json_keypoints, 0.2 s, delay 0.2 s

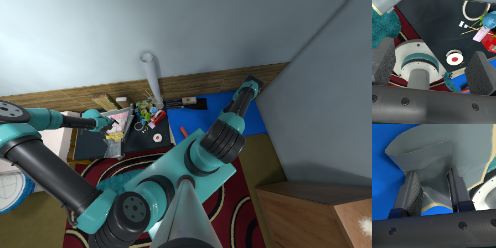R 102 -493 19, -21 12 -97, -85 48 24, 36. L 593 216 299, 1 0 -100, 35 -94 1, 94. Camera 14 -34 1165, 29 -22 -93, -61 -79 0
{"right": {"points": [127.0, -507.2, 136.0, 125.9, -506.6, 12.8, 78.4, -479.8, 26.1]}, "left": {"points": [592.2, 216.0, 419.3, 612.9, 162.2, 299.6, 573.4, 269.1, 299.0]}}

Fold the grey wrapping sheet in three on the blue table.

{"right": {"points": [121.3, -503.7, 146.5, 128.6, -507.6, 20.6, 62.6, -470.5, 39.8]}, "left": {"points": [592.3, 215.8, 419.3, 613.0, 162.1, 299.6, 573.5, 269.0, 299.1]}}
